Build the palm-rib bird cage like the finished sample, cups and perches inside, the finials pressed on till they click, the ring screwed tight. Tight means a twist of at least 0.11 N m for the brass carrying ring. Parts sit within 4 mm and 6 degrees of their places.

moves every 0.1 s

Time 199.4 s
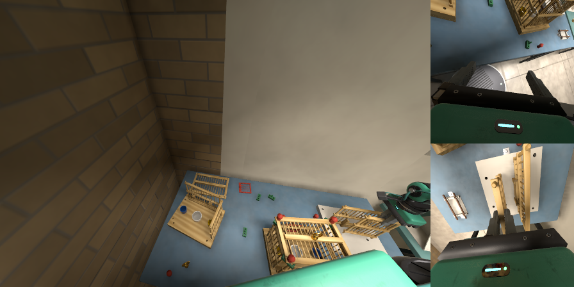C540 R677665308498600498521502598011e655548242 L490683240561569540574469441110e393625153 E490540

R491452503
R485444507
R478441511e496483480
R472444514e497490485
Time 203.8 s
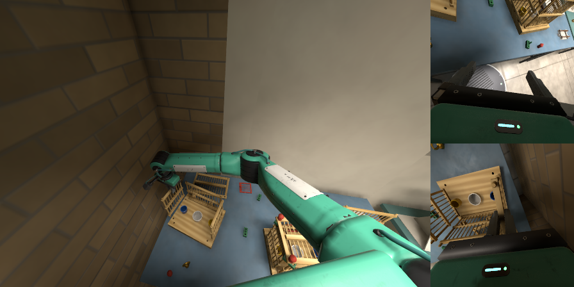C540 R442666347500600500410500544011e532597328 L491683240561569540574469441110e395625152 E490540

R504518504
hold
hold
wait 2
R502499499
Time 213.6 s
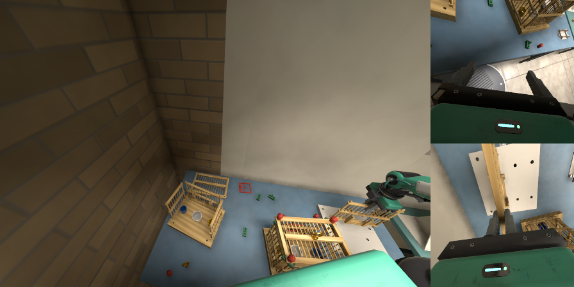C540 R675668325500600501480501402012e656560251 L490683240561569540574469441110e394625153 E490540

R499494500500501500500
R499499500
hold
R499497499
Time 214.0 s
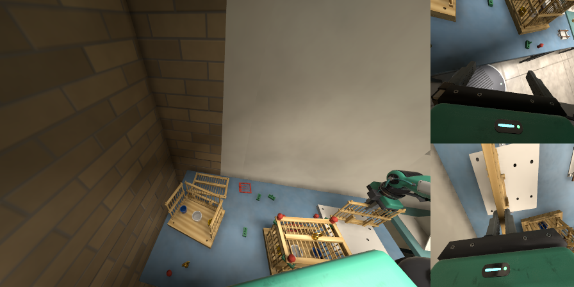C540 R675668324500600501480501402012e655559250 L490683240561569540574469441110e394625153 E490540

R497484500
R493468502e503496483
R484454504
R475447507
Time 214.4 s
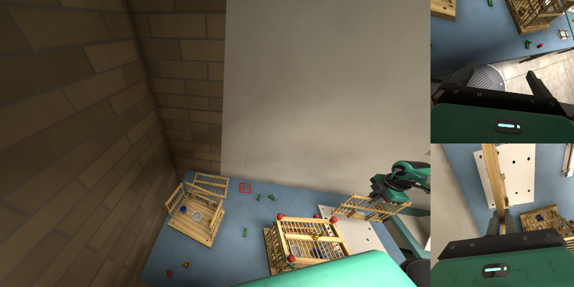C540 R670653326500600501480501402012e656558244 L490683240561569540574469441110e393625153 E490540

R467447510
R461450512
R456453514500500501500
R453457514
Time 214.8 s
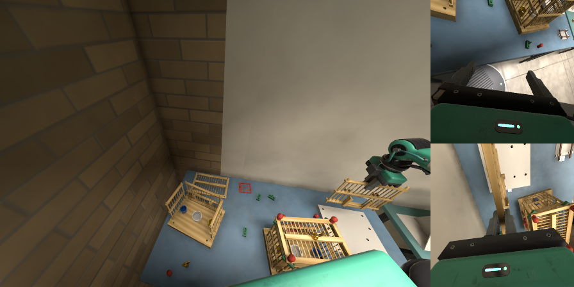C540 R653632331500600501480501402012e656556240 L490683240561569540574469441110e394625153 E490540

R449460514
R447462513500501500500e500507515
R444464513
R444467512500500501500
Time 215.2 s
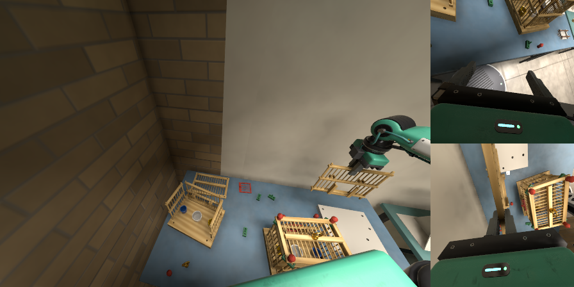C540 R631615337501600501479501402012e656558246 L490683240561569540574469441110e394625153 E490540

R442470511500500501500
R440472510
R439474509500501501500
R439476508
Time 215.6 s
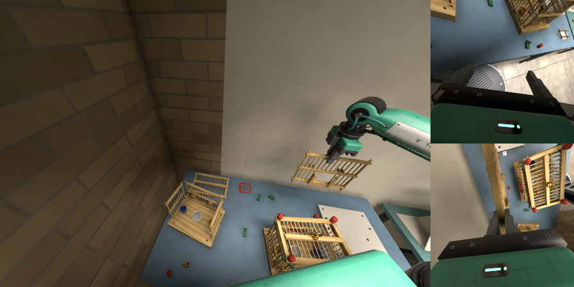C540 R605604342500600501478501402012e654560261 L490683240561569540574469441110e394625153 E490540

R438479506
R437481504e484500545 Le500500500
R437483503500501500500e482498546
R435486501e477499548
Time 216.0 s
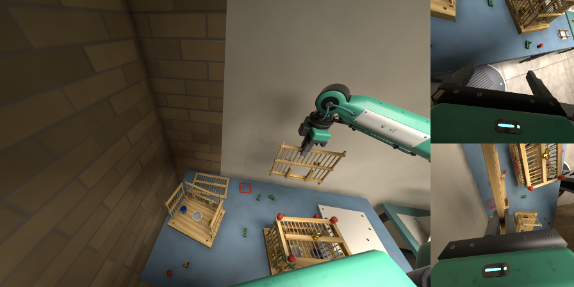C540 R578596344501600501477501403012e647560281 L491683240561569540574469441110e394625153 E490540

R435490498500501501500e474500547
R434492496500501501500e470499548
R435495494500501501500e466498547
R435498492500501500500e462496543
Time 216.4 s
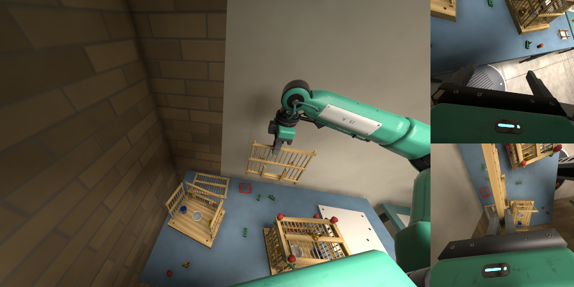C540 R550594343500600500476501403012e634560302 L491683240561569540574469441110e394626153 E490540

R435500490500502500500
R435502489
R436506487500501501500
R437509486500501501500
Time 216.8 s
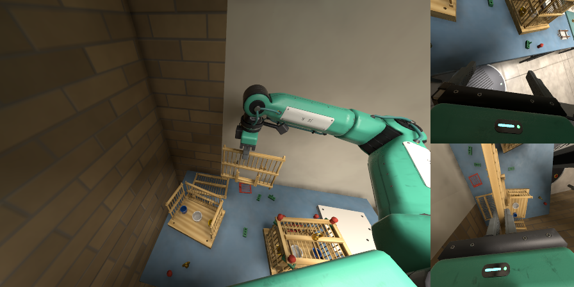C540 R522597339501600500473500404012e614560320 L491683240561569540574469441110e395625153 E490540

R438511485500502501500
R439513484e445501527
R441515482500502500500
R441517482
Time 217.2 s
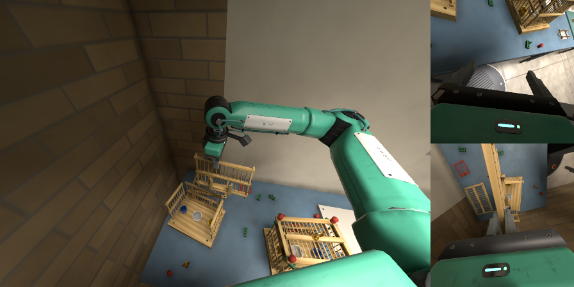C540 R496602332501600500470500405012e590561333 L491683240561569540574469441110e395625153 E490540

R442520481500501501500
R444523481500502501500
R446526481
R448529480501502501500
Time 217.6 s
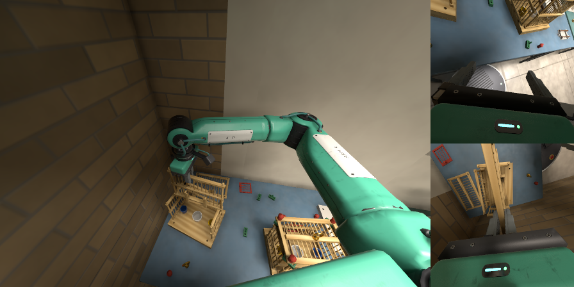C540 R471613324501600500468500405012e565566338 L491683240561569540574469441110e395625153 E490540

R451534480501502501500
R455539481500502500500
R464547484500502500500
R474553487500502501500
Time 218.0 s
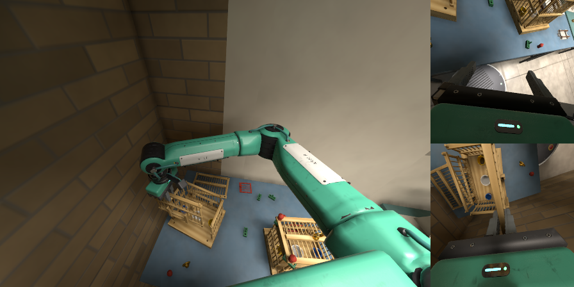C540 R452632317501600500465501406012e545576337 L491683240561569540574469441110e396625153 E490540

R490559492500503501500
R505562497
R516561501500502501500
R520557504500503500500
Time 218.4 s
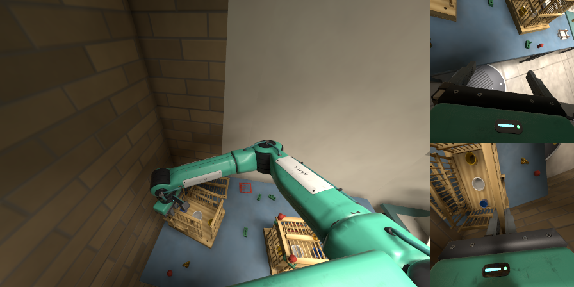C540 R454659316500600500461500408012e544590333 L491683240561569540574469441110e395625153 E490540

R515545503500503500500
R509532501500503500500
R504517500
hold
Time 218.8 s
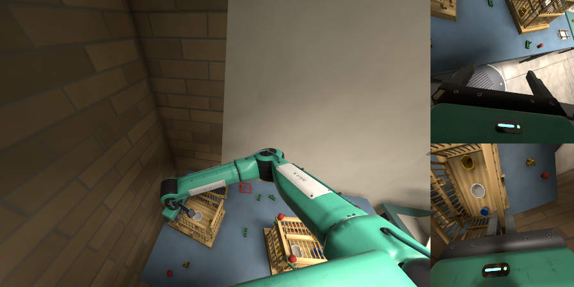C540 R456671317500600500458500409012e547598331 L491683240561569540574469441110e395625153 E490540

hold
hold
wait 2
R503499499
hold
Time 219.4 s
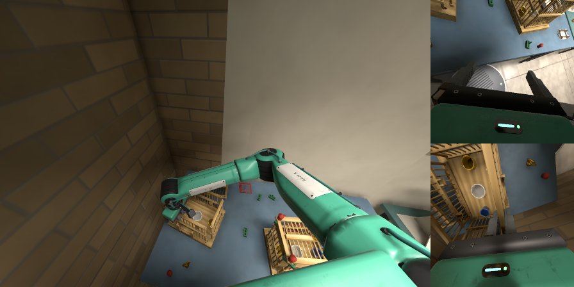C540 R457671317500600500458500409012e547598331 L491683240561569540574469441110e395625153 E490540

hold
hold
R503500503500500499500
R504502506501500498500
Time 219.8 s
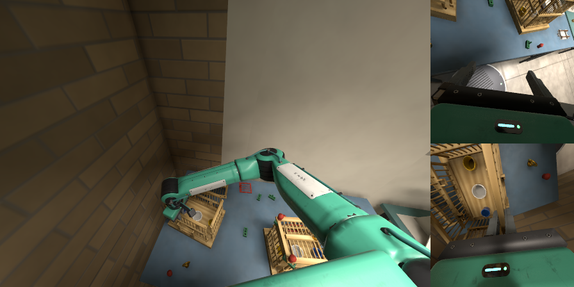C540 R458671318501600500458500409012e547597331 L491683240561569540574469441110e395625153 E490540

R503505505
R502507501
R501509499
R501509499
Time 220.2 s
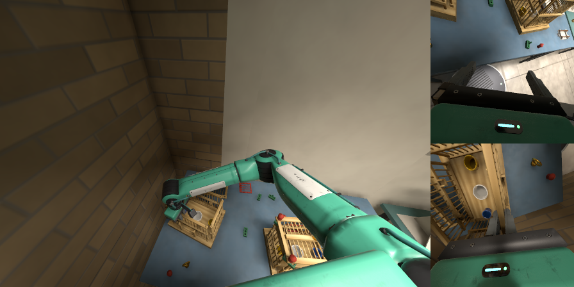C540 R458675319502600501458501409012e547599330 L491683240561569540574469441110e395625153 E490540

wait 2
R501499500
hold
R501499499
hold
R501502499
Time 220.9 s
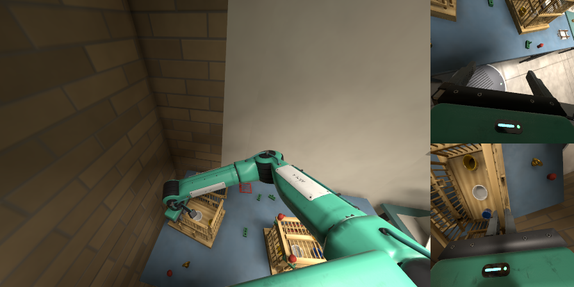C540 R458676319502600501458501409012e547599330 L491683240561569540574469441110e395625153 E490540

R501507499
R501507499500500500521
R501503499
hold
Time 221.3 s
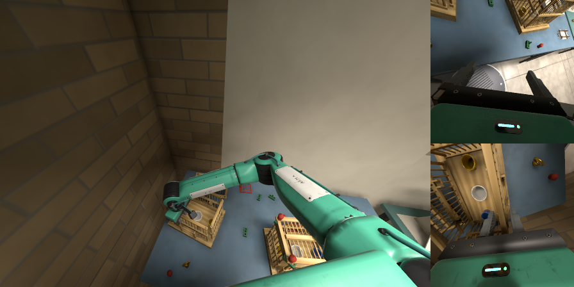C540 R458679319502600500458501409033e546601329 L491683240561569540574469441110e395625153 E490540

hold
R501492499
R501478499
R501471500500501500500
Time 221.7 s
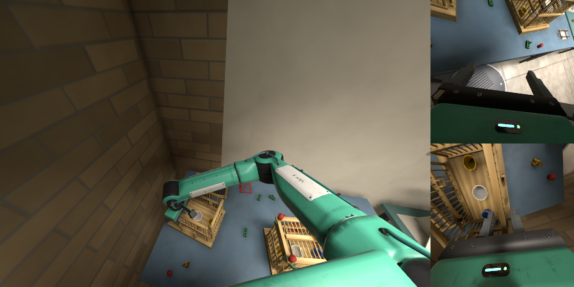C540 R458675319502600501458501409033e547599330 L491683240561569540574469441110e395625153 E490540

R501474500500503499500
R503480501500510497500
R506484504502519496500
R511488510503526494500
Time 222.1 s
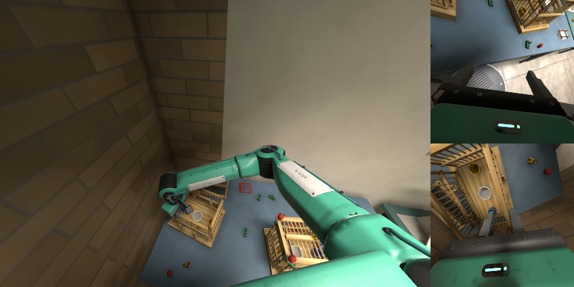C540 R459665320506600501444504417033e547595332 L491683240561569540574469441110e395625153 E490540

R518490517504530493500
R524491523505532492500
R530493529507532492500
R533496533508531492500
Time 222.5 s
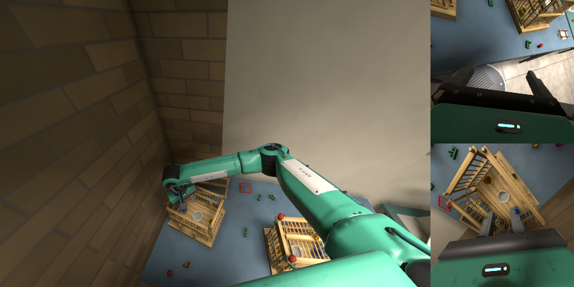C540 R469662330519598503414518452033e550593333 L491683240561569540574469441110e395625153 E490540

R536498537509531492500
R538500540510530492504
R539501541511530492500
R538504540512529492500
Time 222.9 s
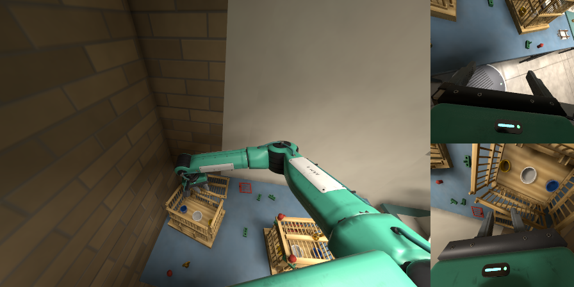C540 R485662347532594505405532500037e557591334 L491683240561569540574469441110e395625153 E490540

R539507540513529492500
R539511539515528493500
R541516538516528493500
R544520536517528493500e505505498
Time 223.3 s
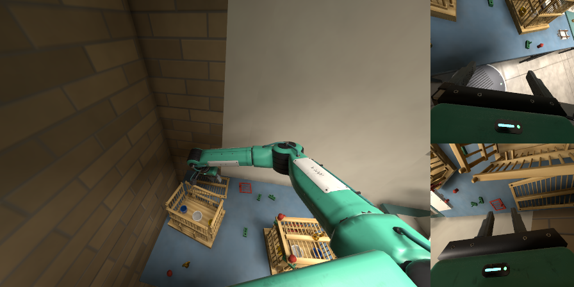C540 R502667365546588507420538547037e562592333 L491683240561569540574469441110e395625153 E490540

R545524533518526493500
R546527531519526493500
R545529527519525494500
R540528523521524494500
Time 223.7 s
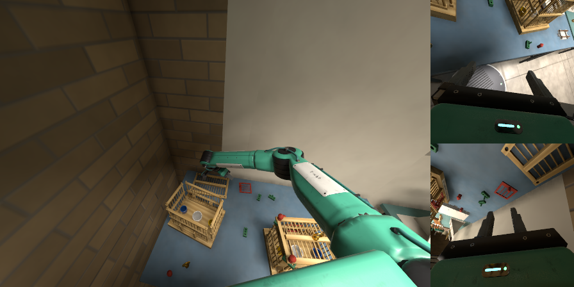C540 R522679379559581509451526583037e563598331 L491683240561569540574469441110e395625153 E490540

R534527518522523493500
R523522512520520494500
R512515506515515496500
R504508501510508498500
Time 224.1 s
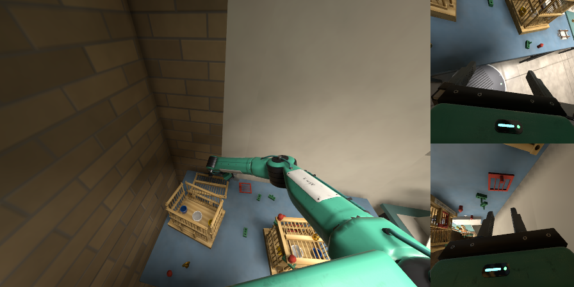C540 R533690385569572510482504598037e558605328 L491683240561569540574469441110e395625152 E490540

R501502499505503499500
hold
hold
hold
hold
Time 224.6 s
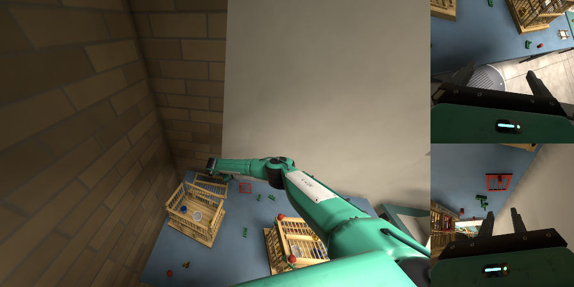C540 R533690385570571511485500599037e558606328 L491683240561569540574469441110e395625153 E490540

hold
R499500499
hold
hold
hold
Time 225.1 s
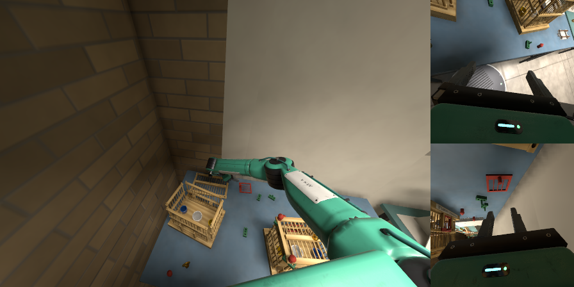C540 R533691385570571511484500599037e557606327 L491683240561569540574469441110e395625153 E490540

R500501499 L501502499
R500507499e499508500 L501508499e503508498
R501515499e499516501 L500515499e503517498
R501521499e499522500 L500521499e501522500
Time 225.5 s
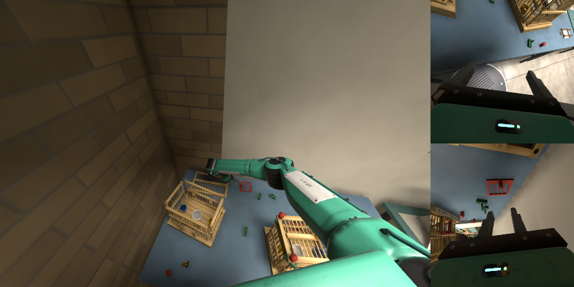C540 R533691385570571511484500599037e557604328 L491683240561569540574469441110e396624152 E490540

R500525500e496524498 L501525499e500523502
R500524499e496523499 L501524499e500523502
R500520499e499521500 L500521499e500522501
R501518499e500521500 L500520499e500521501
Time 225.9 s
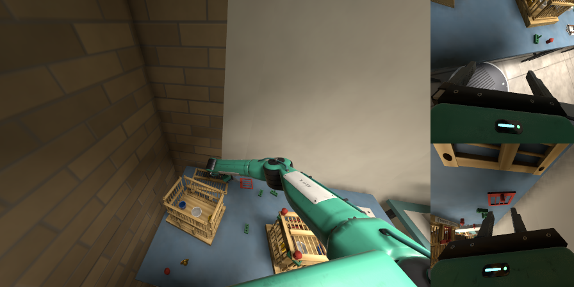C540 R533692385570571511485500599037e556605327 L491684240561569540574469441110e396624152 E490540

R501517499e500520500 L501518499e500520500
R500512499e502516502 L501512499e500518499
Le500510499
hold
